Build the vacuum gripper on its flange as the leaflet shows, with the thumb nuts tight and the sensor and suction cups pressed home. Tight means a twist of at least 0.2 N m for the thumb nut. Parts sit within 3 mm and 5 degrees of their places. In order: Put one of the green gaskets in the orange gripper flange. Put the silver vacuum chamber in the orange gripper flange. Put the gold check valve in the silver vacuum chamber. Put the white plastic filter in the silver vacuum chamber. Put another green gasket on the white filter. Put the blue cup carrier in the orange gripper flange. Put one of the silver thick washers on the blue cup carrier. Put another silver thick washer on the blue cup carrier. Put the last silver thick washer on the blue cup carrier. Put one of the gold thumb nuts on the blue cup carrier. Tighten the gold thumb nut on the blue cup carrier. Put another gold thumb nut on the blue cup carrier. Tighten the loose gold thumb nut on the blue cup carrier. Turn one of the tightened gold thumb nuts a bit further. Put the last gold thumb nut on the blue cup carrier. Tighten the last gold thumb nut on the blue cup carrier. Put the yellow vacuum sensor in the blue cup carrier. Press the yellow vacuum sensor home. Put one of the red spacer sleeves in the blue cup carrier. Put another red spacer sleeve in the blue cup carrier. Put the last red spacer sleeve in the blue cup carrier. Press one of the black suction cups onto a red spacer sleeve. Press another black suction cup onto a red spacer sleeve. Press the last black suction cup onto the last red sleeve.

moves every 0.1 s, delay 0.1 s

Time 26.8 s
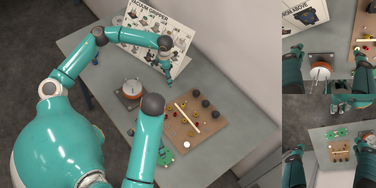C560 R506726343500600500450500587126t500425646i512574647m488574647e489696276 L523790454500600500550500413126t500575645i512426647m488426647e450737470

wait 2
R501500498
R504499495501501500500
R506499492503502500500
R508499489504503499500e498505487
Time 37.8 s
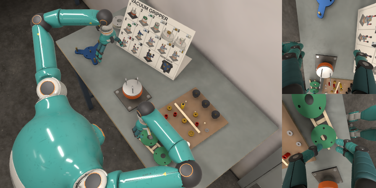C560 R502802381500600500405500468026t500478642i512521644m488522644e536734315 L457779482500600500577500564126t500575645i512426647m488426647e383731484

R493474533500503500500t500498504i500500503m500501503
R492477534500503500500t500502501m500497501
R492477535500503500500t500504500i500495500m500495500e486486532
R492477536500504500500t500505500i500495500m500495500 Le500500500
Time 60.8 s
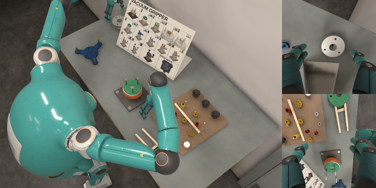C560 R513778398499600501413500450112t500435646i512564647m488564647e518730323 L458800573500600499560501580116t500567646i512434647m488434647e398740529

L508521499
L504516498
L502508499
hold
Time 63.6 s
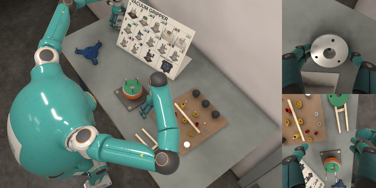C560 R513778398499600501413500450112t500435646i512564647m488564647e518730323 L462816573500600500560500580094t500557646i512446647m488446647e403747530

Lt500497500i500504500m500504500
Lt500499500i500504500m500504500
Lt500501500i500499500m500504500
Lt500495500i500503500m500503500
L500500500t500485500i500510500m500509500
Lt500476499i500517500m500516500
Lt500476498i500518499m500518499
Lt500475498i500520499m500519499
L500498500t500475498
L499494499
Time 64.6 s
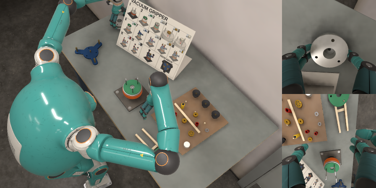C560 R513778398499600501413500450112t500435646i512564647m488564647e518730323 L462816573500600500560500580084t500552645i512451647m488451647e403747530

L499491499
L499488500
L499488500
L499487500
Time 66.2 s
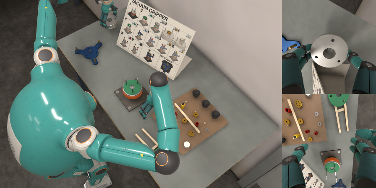C560 R513778398499600501413500450112t500435646i512564647m488564647e518730323 L448800557500600501557499582084t500552645i512451647m488451647e381738529

L478481473499497500500
L480481471
L486481469499497500500
L492481466499497501500
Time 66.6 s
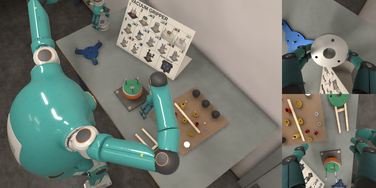C560 R513778398499600501413500450112t500435646i512564647m488564647e518730323 L439792546501600500553499584084t500552645i512451647m488451647e368735526

L501483465500497501500
L507486464500496500500
L510487464499496500500
L511487464499497500500
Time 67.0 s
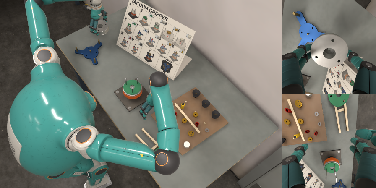C560 R513778398499600501413500450112t500435646i512564647m488564647e518730323 L439786532500600501549499587084t500552645i512451647m488451647e365733525

L511487464499497500500e513493501
L511487464500496500500
L511487464500496500500
L511488464499497500500
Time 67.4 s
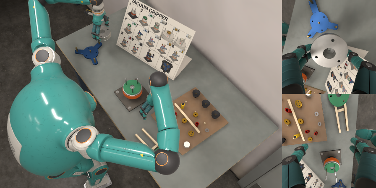C560 R513778398499600500413500450112t500435646i512564647m488564647e518730323 L444780515500600501544499590084t500552645i512451647m488451647e370731526

L511487463499497500500
L512488463500496500500
L514490464500496500500
L516492465499497500500e529489498
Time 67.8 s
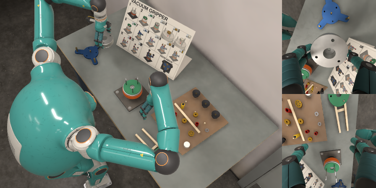C560 R513778398499600500413500450112t500435646i512564647m488564647e518730323 L449776499500600501539499592084t500552645i512451647m488451647e379728526

L518494466499497500500
L520496467500497500500
L523498467500498500500
L524498467499498500500
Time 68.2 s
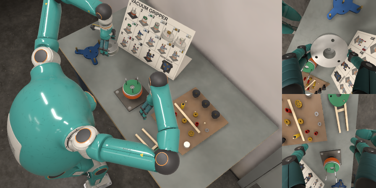C560 R513778398499600500413500450112t500435646i512564647m488564647e518730323 L457774484500600501534499594084t500552645i512451647m488451647e393724525

L523499468499497500500e536490489
L523498468500497499500
L523498468500498499500
L522499468500498500500
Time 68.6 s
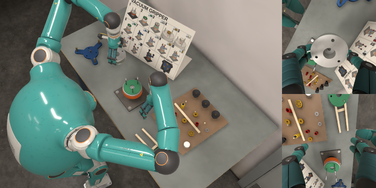C560 R513778398499600501413500450112t500435646i512564647m488564647e518729323 L468774470500600500531500595084t500552645i512451647m488451647e410720520

L522497468500498499500
L522498467500497499500e531493479
L522500468
L522502469499497500500
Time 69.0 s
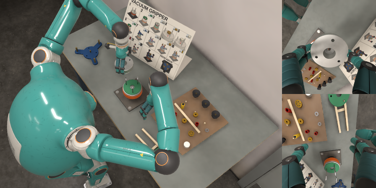C560 R513778398499600500413500450112t500435646i512564647m488564647e518730323 L477774456500600500527500596084t500552645i512451647m488451647e425718512

L520504471
L516510475
L511510482
L507508487
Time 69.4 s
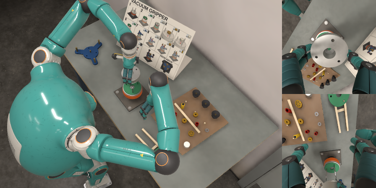C560 R513778398499600501413500450112t500435646i512564647m488564647e518730323 L485777444500600500525500597084t500552645i512451647m488451647e437718503

L503504493
L501501498
hold
hold
L499499500
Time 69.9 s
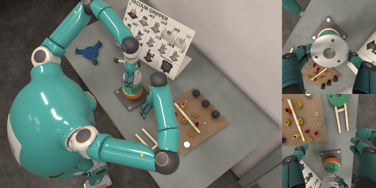C560 R513778398499600501413500450112t500435646i512564647m488564647e518730323 L486779442500600500525500597084t500552645i512451647m488451647e440719500

L498500500501501500500
L498501500
L498501499501501501500
L498500499500501501500
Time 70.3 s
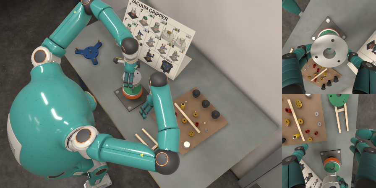C560 R513778398499600501413500450112t500435646i512564647m488564647e518730323 L486780442500600500526499597084t500552645i512451647m488451647e440719500

L499499500
hold
L500499500
hold
L500501500
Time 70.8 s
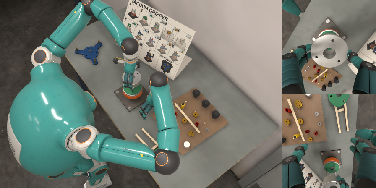C560 R513778398499600501413500450112t500435646i512564647m488564647e518730323 L486780442500600500527500596084t500552645i512451647m488451647e440719500

L500502500
L500503500
L500503500
L500503499
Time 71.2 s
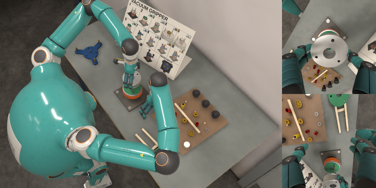C560 R513778398499600501413500450112t500435646i512564647m488564647e518730323 L486782442500600500527500596084t500552645i512451647m488451647e440720501

L500503499
hold
hold
hold
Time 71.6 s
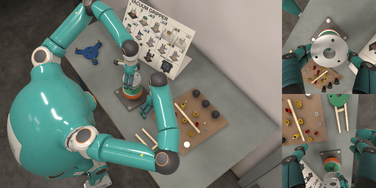C560 R513778398499600501413500450112t500435646i512564647m488564647e518730323 L486783441500600500527500596084t500552645i512451647m488451647e441721501

L500501500e499497499
L500503500
L500505500
L500507500
L500508500
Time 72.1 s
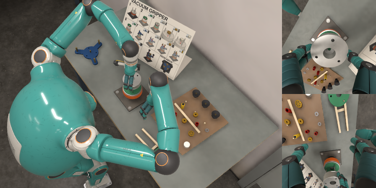C560 R513778398499600501413500450112t500435646i512564647m488564647e518730323 L486785441500600500527500596084t500552645i512451647m488451647e441720500

L500508500
L500507500
L500507500
L499507500
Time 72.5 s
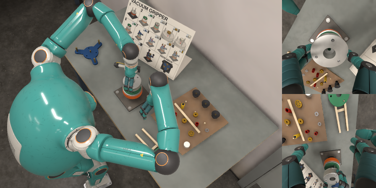C560 R513778398499600501413500450112t500435646i512564647m488564647e518730323 L486789441500600500527500596084t500552645i512451647m488451647e442722501

L499507500
L500507500
L500508500
L500507500
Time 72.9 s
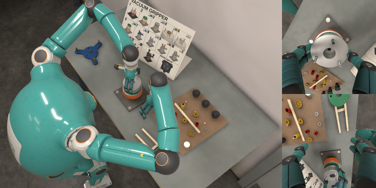C560 R513778398499600501413500450112t500435646i512564647m488564647e518730323 L486792441500600500527500596084t500552645i512451647m488451647e442724501

L500505500
L500504500
L500503500
hold
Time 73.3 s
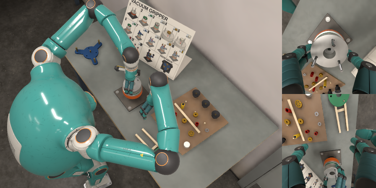C560 R513778398499600501413500450112t500435646i512564647m488564647e518730323 L486795441500600500527500596084t500552645i512451647m488451647e443725501

hold
L500501500t500487500i500510500m500510500
Lt500501500i500500501m500500501
Lt500502500i500498500m500498500
Lt500502500i500497500m500497500
Lt500503500i500497500m500497500
Lt500507500i500493500m500493500
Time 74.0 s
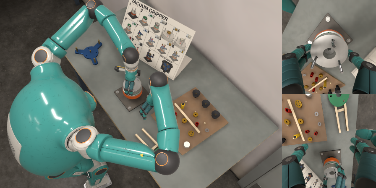C560 R513778398499600501413500450112t500435646i512564647m488564647e518730323 L486796441500600500527500596089t500555645i512448647m488449647e443726501

Lt500512500i500486500m500486500
Lt500511500
hold
Lm500497499
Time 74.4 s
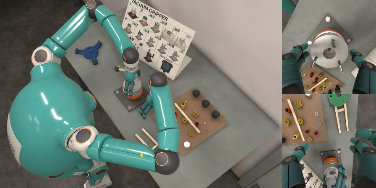C560 R513778398499600501413500450112t500435646i512564647m488564647e518730323 L486796441500600500527500596114t500567645i512435647m488436647e443726501

Lt500499500
Lt500499500
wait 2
L500494500
L500483500
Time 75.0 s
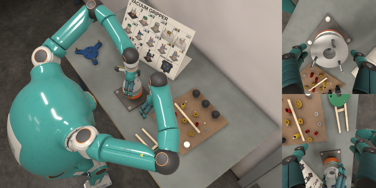C560 R513778398499600501413500450112t500435646i512564647m488564647e518730323 L486796441500600500527500596116t500567645i512434647m488434646e443726501

L499470501
L497461503
L494462508500502500500
L488474515500507500500
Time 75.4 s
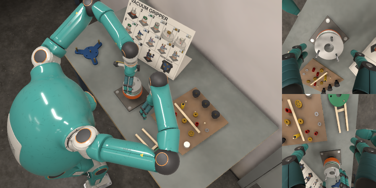C560 R513778398499600501413500450112t500435646i512564647m488564647e518730323 L485787442500600500527500596116t500567645i512434647m488434646e440721501

L483486524500511500500
L478495531500514500500
L475501534500516501500e467505526
L473503536500517501500
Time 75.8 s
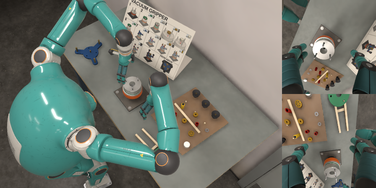C560 R513778398499600501413500450112t500435646i512564647m488564647e518730323 L478777452500600500541500591116t500567645i512434647m488434646e430719509

L474503535500517500500
L474503535500516500500
L475504535500515501500
L477502532501514501500
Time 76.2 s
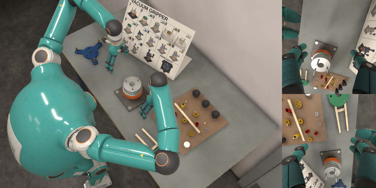C560 R513778398499600501413500450112t500435646i512564647m488564647e518731323 L467778467500600500562500578116t500567645i512434647m488434646e414723520

L481502526501512500500
L486502519500509500500e475502506
L491501512500506500500
L496500505
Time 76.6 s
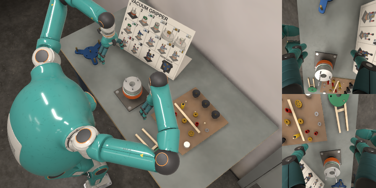C560 R513778398499600501413500450112t500435646i512564647m488564647e518731323 L459779479500600500575500566116t500567645i512434647m488434646e400726525

hold
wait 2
Rt500499500
Rt500497500i500503500m500503500
Rt500493500i500507500m500507500
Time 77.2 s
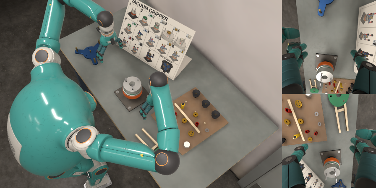C560 R513778398499600501413500450112t500435646i512564647m488564647e518731323 L458779480500600500577500564116t500567645i512434647m488434646e398726525

Rt500492500i500509500m500509500
Rt500493500m500507500
hold
Ri500501500
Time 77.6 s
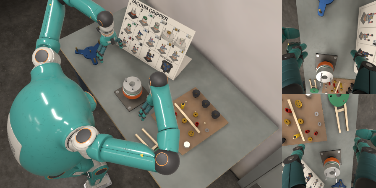C560 R513778398499600501413500450126t500426646i512573647m488573646e518731323 L458779480500600500577500564116t500567645i512434647m488434646e398726525

hold
hold
R505502498500496500500t500509500i500492500m500491500
R510504497500491500500t500512500i500488500m500488500
R515507496500487500500t500511500m500489500
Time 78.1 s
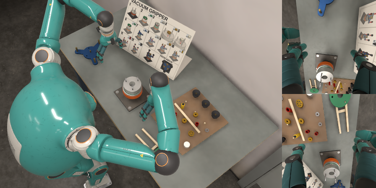C560 R515779397499600501416500446123t500429646i512569647m488569647e518731323 L458779480500600500577500564116t500567645i512434647m488434646e398726525

R517508495500485500500t500509499i500490499m500489499
R518508495500483500500t500507500i500490500m500489500
R518508495500483500500t500506500i500489500m500489500
R519508495500483499500t500506500i500489500m500488500
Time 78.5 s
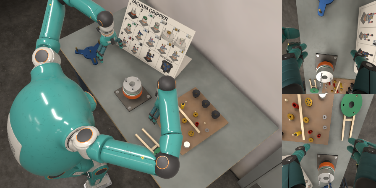C560 R522782395499600500431499428097t500441646i512556647m488555647e518734321 L458779480500600500577500564116t500567645i512434647m488434646e398726525

R519508495500483499500t500506500i500489499m500488497
R519508495500483500500t500507499i500489494m500488492
R518508494500484500500t500508500i500488489m500487486
R518508494500484500500t500509498i500487485m500489487
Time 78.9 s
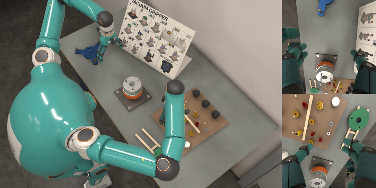C560 R529785393499600500448500414078t500447646i512544645m488541644e519736320 L458779480500600500577500564116t500567645i512434647m488434646e398726525

R519508495500483499500t500509494i500490489m500497493
R519508495500483499500t500509491i500497494m500497496e500502498
R519508495500483500500t500510488i500498498m500497498
R519508494500483500500t500512491i500498499m500499499 L500500500
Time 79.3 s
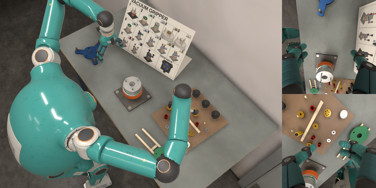C560 R538789390500600500474500404053t500461639i512531631m488531631e519738319 L458779480500600500577499564116t500567645i512434647m488434646e398726525

R518510494500483500500t500511499i500492498m500495498
R518508495501483499500t500498500i500499500m500499500
R518508495500483499500t500498496
R515508496500483500500t500499495
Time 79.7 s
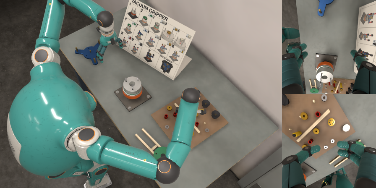C560 R545792388499600500496500400040t500470634i512526630m488528630e519740318 L458779480500600500577500564116t500567645i512434647m488434646e398725525

R514509496500483500500t500501498i500501500m500499500
R514510496500484499500t500506499i500494498m500494498
R515514496500485499500t500501500i500501500m500501500
R515522496500486500500i500501501m500502501
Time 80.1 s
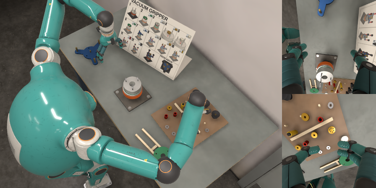C560 R552797386500600500524500403038t500471630i512526630m488526630e520743319 L458779480500600500577500564116t500567645i512434647m488434646e398725525

R515528496500487500500i500503501
R511526497500489500500
R506519498500492500500e501504500
R502510499
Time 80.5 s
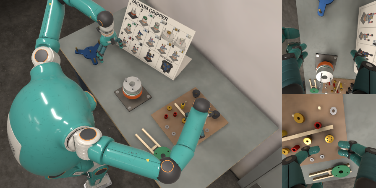C560 R558807384499600500541500409042t500470630i512529631m488529631e521747320 L458779480500600500577500564116t500567645i512434647m488434646e398725525

hold
hold
hold
hold
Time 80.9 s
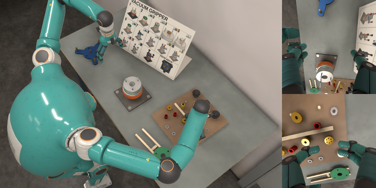C560 R558809384499600500542500409042t500470630i512529631m488529631e521747320 L458779480500600500577500564116t500567645i512434647m488434646e398727525

hold
R501502500500495499500t500502500i500499500m500499500
R501505500500491499500
R501508501500487500500
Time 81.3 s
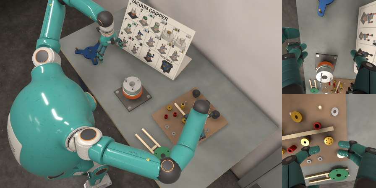C560 R558810384500600500547500411041t500470630i512528631m488529631e521747320 L458779480500600500577500564116t500567645i512434647m488434646e398727525

R501510501500484500500m500499500
R502510501500484500500
R501510501501486500500
R501510500501492499500
